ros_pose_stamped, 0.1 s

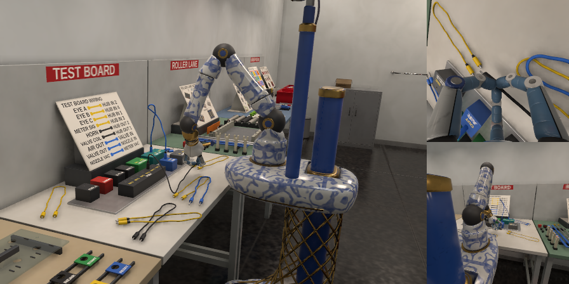R 400 -55 55, 1 -52 -85, 1 85 -52, 4, tips 0 -11 129, 7 0 133, -11 4 132. Base. Camera -202 1513 597, 31 -92 -25, -94 -33 5
pose: {position: {x: 0.4004, y: -0.0554, z: 0.0552}, orientation: {x: 0.002, y: 0.963, z: -0.270, w: 0.003}}
gripper: {position: 0.0037}
thumb: {thumb_x: 0.0000, thumb_y: -0.0112, thumb_z: 0.1294}
index: {index_x: 0.0068, index_y: 0.0004, index_z: 0.1330}
middle: {middle_x: -0.0110, middle_y: 0.0036, middle_z: 0.1320}
base: {forward: 0.0000, left: 0.0000, turn_left: 0.000}

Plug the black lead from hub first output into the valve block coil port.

pose: {position: {x: 0.4006, y: -0.0526, z: 0.0812}, orientation: {x: 0.069, y: 0.969, z: -0.236, w: 0.001}}
gripper: {position: 0.0000}
thumb: {thumb_x: 0.0000, thumb_y: -0.0057, thumb_z: 0.1269}
index: {index_x: -0.0087, index_y: -0.0051, index_z: 0.1215}
middle: {middle_x: 0.0019, middle_y: -0.0008, middle_z: 0.1234}
